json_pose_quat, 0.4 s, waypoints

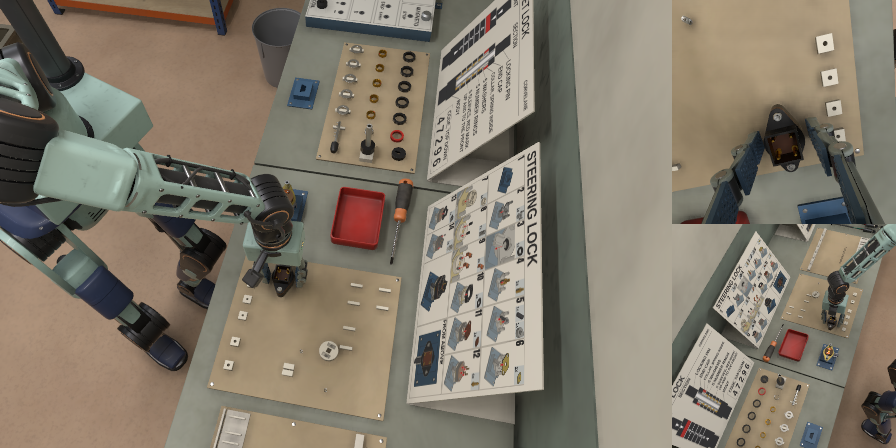R 469 55 826, 0 0 -100, -92 -38 0, 56. Base. Camera 762 -244 1768, -24 42 -87, 87 50 0
{"arm": {"position": [0.469, 0.055, 0.826], "rotation": [0.000, -0.832, 0.555, 0.002], "gripper": 0.056}, "base": [0.000, 0.000, 0.000]}

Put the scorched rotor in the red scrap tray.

{"arm": {"position": [0.468, 0.057, 0.845], "rotation": [0.001, -0.832, 0.555, 0.002], "gripper": 0.058}}
